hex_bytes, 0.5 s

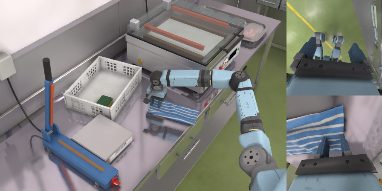R 79 1204 1298, 1 100 0, -93 1 37, 33. L -30 1041 435, 0 100 0, -15 0 99, 94. Camera 2071, 1 66 75, 100 -1 0

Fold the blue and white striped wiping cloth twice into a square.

7FF800835800800800A5B800800800800800800000
